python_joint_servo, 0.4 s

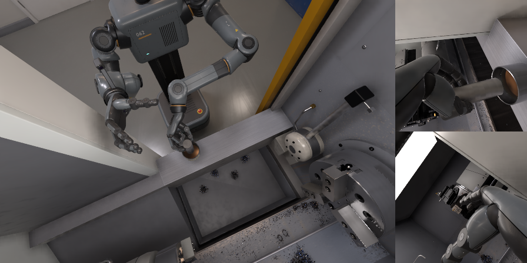R joints 37 24 -8 126 1 -56 118, 614 -145 481, 66 74 17, 72 -68 13, 96, tips 17 -13 122, 29 106 124, 6 107 125, -18 107 121. L joints 67 36 -72 111 14 -64 12, 605 -83 150, 76 23 -60, -31 95 -2, 31, tips 17 -22 124, 26 -69 125, 6 -70 125, -14 -43 57. Torso joints 605. Camera 830 -58 865, -33 5 -94, 40 91 -9
right.servo_j([0.642, 0.423, -0.147, 2.194, 0.018, -0.981, 2.060])
right.gripper.move(0.096)
right.move_thumb(0.017, -0.013, 0.122)
right.move_index(0.029, 0.106, 0.124)
right.move_middle(0.006, 0.107, 0.125)
right.move_ring(-0.018, 0.107, 0.121)
left.servo_j([1.170, 0.623, -1.263, 1.936, 0.248, -1.119, 0.203])
left.gripper.move(0.031)
left.move_thumb(0.017, -0.022, 0.124)
left.move_index(0.026, -0.069, 0.125)
left.move_middle(0.006, -0.070, 0.125)
left.move_ring(-0.014, -0.043, 0.057)
torso.move(0.605)

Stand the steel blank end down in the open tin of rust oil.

right.servo_j([0.640, 0.423, -0.147, 2.199, 0.018, -0.983, 2.060])
left.servo_j([1.127, 0.590, -1.314, 1.891, 0.185, -1.104, 0.209])
left.gripper.move(0.016)
left.move_thumb(0.018, -0.051, 0.115)
left.move_index(0.025, -0.054, 0.120)
left.move_middle(0.006, -0.055, 0.120)
left.move_ring(-0.013, -0.043, 0.057)
